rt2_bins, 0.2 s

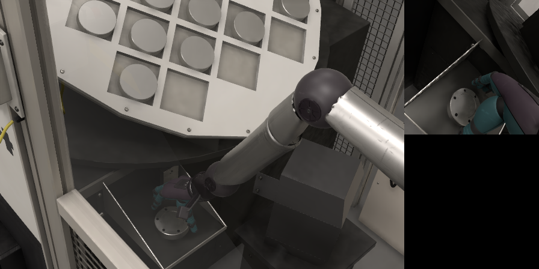R 668 138 64, -1 0 -100, 98 21 -1, 96, tips 15 -12 123, 21 106 124, 4 106 125, -13 107 122, -28 104 102. Camera 9 712 1224, 50 -49 -71, -66 -75 5

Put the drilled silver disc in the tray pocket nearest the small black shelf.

0 130 128 126 128 128 128 0 128 128 128 128 128 128 128 128 128 128 128 128 128 128 128
